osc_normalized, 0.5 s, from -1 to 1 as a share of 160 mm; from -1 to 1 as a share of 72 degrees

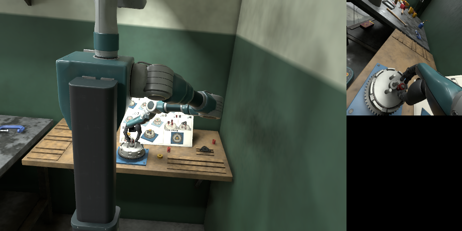R 465 -40 86, -2 1 -100, 17 99 1, 25, tips 15 27 124, 24 67 125, 6 67 126, -10 42 63, -22 40 57. Base. Camera -794 -204 757, 92 -3 -38, 1 -100 9

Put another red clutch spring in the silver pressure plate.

[-0.118, -0.001, 0.332, 0.090, -0.253, -0.006, 0.47, 0.000, 0.000, 0.000, 0.000, 0.000, 0.000, 0.000, -0.001, -0.006, 0.001, -0.007, 0.013, 0.005, -0.007, 0.007, 0.000, 0.000, 0.000]
